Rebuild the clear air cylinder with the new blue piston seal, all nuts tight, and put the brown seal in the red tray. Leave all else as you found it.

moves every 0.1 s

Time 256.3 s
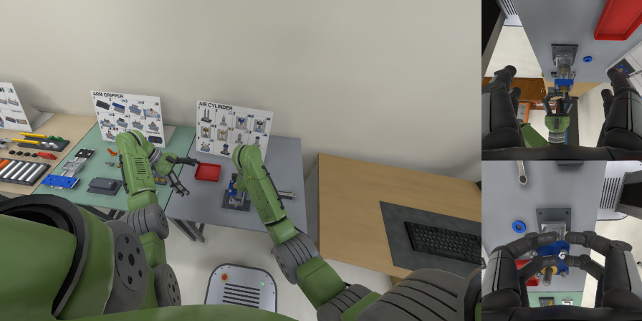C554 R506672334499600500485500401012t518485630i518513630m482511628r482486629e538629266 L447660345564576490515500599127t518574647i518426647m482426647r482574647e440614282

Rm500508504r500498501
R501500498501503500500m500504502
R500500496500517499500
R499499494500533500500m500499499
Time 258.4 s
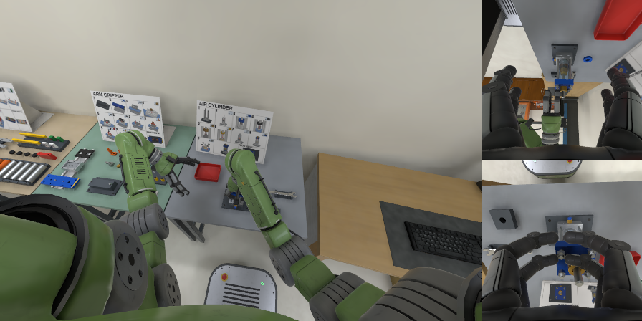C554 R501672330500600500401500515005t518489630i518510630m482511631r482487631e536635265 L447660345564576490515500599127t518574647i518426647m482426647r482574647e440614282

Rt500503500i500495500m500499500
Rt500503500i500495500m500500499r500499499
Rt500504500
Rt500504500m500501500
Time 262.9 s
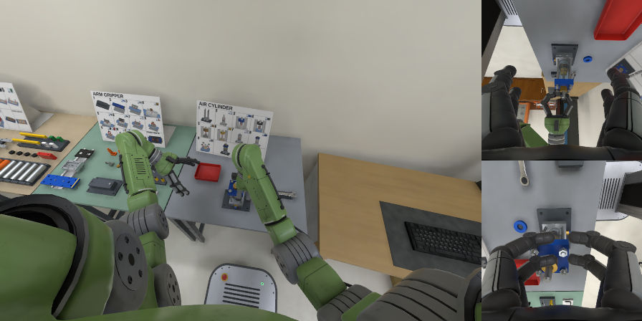C554 R506670333500600500485500401016t518484631i518516630m482516631r482484630e538629266 L447660345564576490515500599127t518574647i518426647m482426647r482574647e440614282

hold
hold
hold
R500499498500509500500
R500500496500519500500
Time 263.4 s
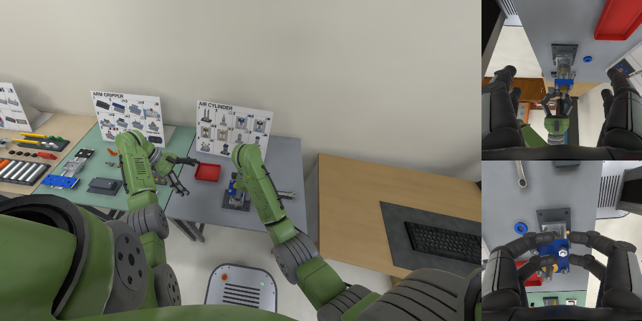C554 R506670333500600500477500403016t518484631i518516630m482516631r482484630e538629266 L447660345564576490515500599127t518574647i518426647m482426647r482574647e440614282

R500500495500524500500
R500501495500524501500
R499500496500524501500
R499501496500523500500
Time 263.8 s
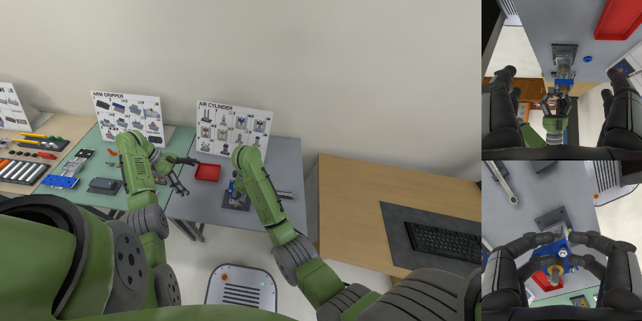C554 R506671332499600500448500414016t518484631i518516630m482516631r482484630e538631265 L447660345564576490515500599127t518574647i518426647m482426647r482574647e440614282

R500500497500515500500
hold
hold
hold
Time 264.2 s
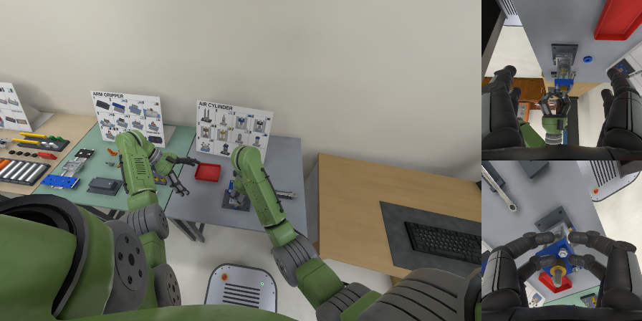C554 R505671331500600500438500422016t518484631i518516630m482516631r482484630e538631265 L447660345564576490515500599127t518574647i518426647m482426647r482574647e440614282

R499500496500514500500
R497500494500529500500
R496500494500536500500
R496500496500534500500
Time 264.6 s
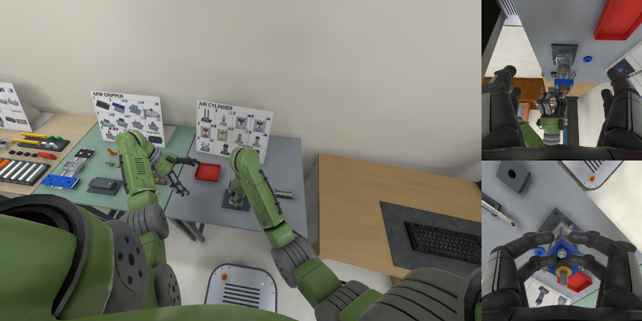C554 R504671330500600500412500452016t518484631i518516630m482516631r482484630e538633264 L447660345564576490515500599127t518574647i518426647m482426647r482574647e440614282

R498501497499522500500
hold
hold
R501499499
hold
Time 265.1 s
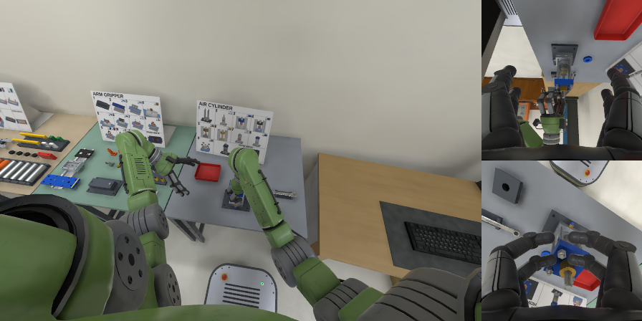C554 R503671329500600499407500464016t518484631i518516630m482516631r482484630e537633264 L447660345564576490515500599127t518574647i518426647m482426647r482574647e440614282

R500501499
R500502499
R501502499
R501502499
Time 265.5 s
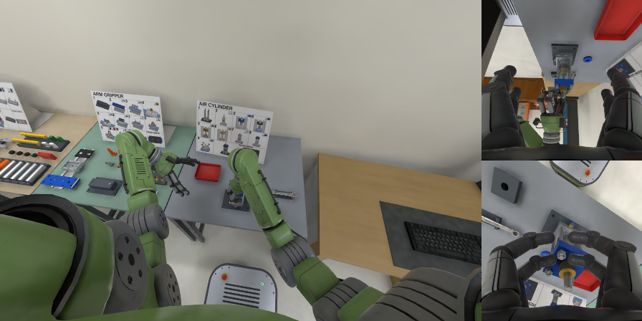C554 R503672330500600499407500463016t518484631i518516630m482516631r482484630e537633265 L447660345564576490515500599127t518574647i518426647m482426647r482574647e440614282

hold
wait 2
R501500498t500505500i500495500m500495500r500505500
hold
Rm500495500r500505500
